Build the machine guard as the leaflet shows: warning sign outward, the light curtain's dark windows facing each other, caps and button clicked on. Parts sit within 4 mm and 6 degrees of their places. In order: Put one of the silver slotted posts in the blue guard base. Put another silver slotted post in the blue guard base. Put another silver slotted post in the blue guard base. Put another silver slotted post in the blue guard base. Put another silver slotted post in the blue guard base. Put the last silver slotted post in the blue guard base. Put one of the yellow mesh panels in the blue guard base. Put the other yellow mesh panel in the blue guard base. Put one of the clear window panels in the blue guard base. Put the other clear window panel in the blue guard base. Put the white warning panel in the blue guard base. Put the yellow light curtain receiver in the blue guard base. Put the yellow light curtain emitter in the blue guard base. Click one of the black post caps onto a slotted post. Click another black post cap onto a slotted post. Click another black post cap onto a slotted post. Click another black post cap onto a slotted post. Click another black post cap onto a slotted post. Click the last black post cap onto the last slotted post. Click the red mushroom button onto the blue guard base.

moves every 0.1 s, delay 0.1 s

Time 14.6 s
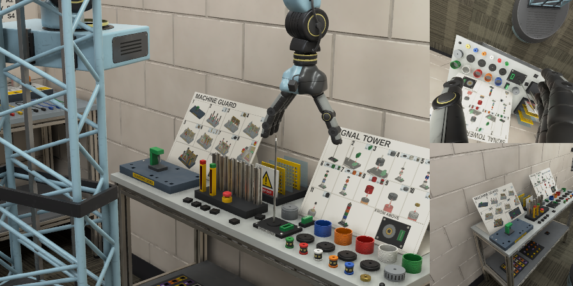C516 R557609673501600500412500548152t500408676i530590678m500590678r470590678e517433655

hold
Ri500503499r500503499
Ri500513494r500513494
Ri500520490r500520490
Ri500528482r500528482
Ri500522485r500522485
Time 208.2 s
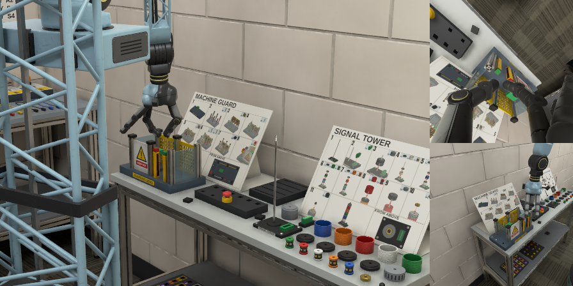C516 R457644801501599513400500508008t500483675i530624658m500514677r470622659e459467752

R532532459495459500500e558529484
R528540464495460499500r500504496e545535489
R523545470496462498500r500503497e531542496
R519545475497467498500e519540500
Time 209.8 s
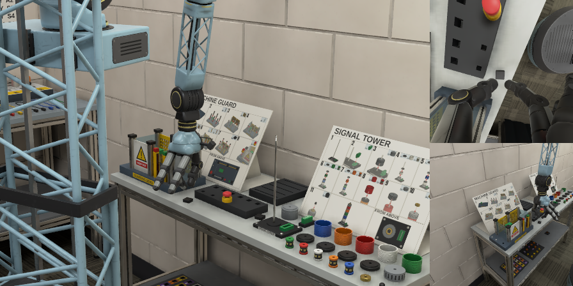C516 R478679774499600499445499417013t500481676i530625657m500517678r470624657e488498747

R501516500
R501514500
R500512500
R500510500
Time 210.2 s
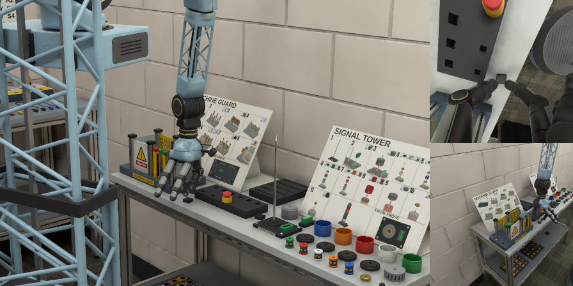C516 R479685774499600499445499417013t500481676i530625657m500517678r470625657e489504747

R500507500t500504500m500497500
R500504500t500505500m500496500
Rt500505500m500495500
Rt500506500
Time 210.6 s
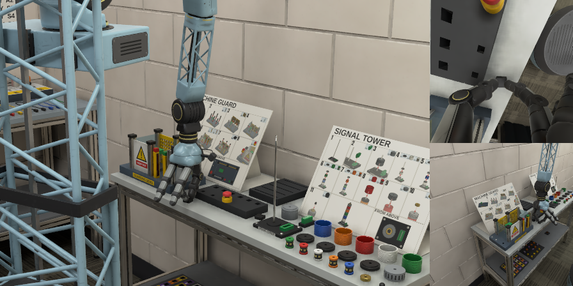C516 R479688774499600499445499417010t500482676i530625657m500516678r470625657e488507748

Rt500506500m500494500
Rt500506499
Rt500506499m500493499
Rm500491498
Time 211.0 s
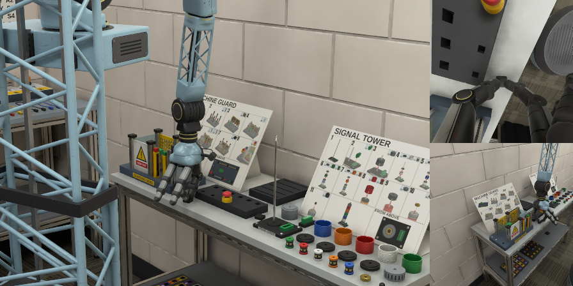C516 R479688774499600499445499417005t500487677i530625657m500515680r470625657e488507748

Rt500508497i500497502m500486494r500499501
R501501500t500517492i500493506m500472486r500495504
R501496500t500525486i500493506m500461477r500491507
R501487501500501500500i500492506r500492507
R500475503500504500500i500492506r500492506
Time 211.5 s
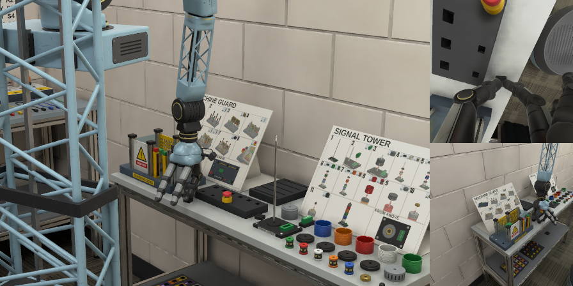C516 R479687774499600499445499417001t500489676i530620661m500513679r470620661e488506748

R501466506500509500500i500492506r500492506
R501460511500515500500i500492505r500492506
R502456516500522500500i500492505r500492505
R503453521500529500500i500492505r500494504
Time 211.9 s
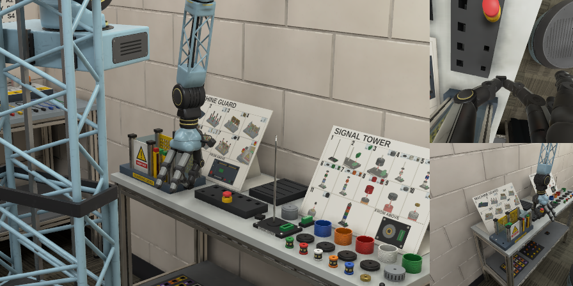C516 R479672778499600500432499427001t500489676i530609669m500513679r470610669e489490745

R504453526500534500500i500492505r500498501
R505454531499538500500i500492504r500497502
R505458536499541501500
R506464541500542501500i500496502
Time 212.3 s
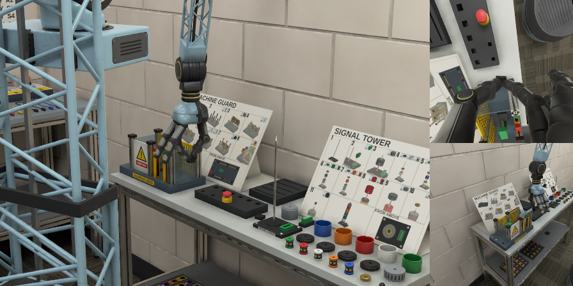C516 R481655787499600500407500463001t500489676i530601674m500513679r470606672e488480742

R507471542500542500500i500496502r500499500
R506476540500542500500
R505481535500541500500
R504484530501538500500i500499500r500497501
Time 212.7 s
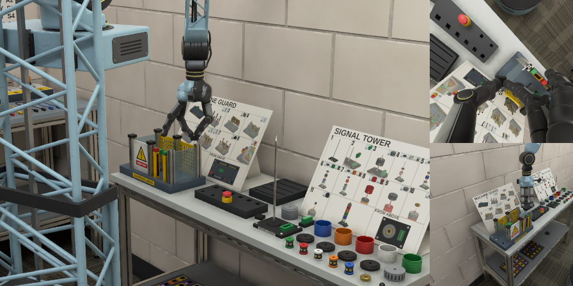C516 R484641804499600501403498524001t500489676i530595676m500513679r470602673e484474743

R504488524501532499500r500496502
R503492519500526499500r500495502
R502496515500520500500r500495502
R502500509500513500500
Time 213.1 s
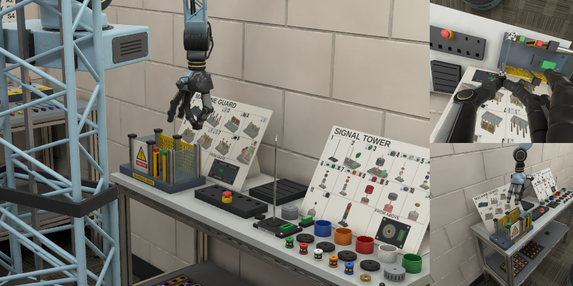C516 R485636815499600502426498567001t500489676i530594676m500513679r470599674e477473747

R501504504501506500500
R500507502501502500500
R500507500
hold
